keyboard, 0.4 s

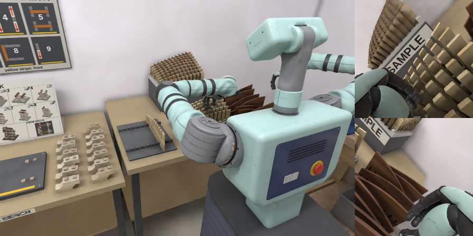R 528 450 1066, 0 100 0, -40 0 92, 14, tips 12 26 104, 17 52 105, 3 52 105. L 181 537 986, -6 100 7, 51 9 -86, 11, tips 12 -28 104, 18 -51 106, 3 -51 106. Base. Camera 658, 2 52 85, 100 -4 0

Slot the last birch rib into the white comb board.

R> x1 L> a7 r22 s2 e3 z2 thumb 0 1 0
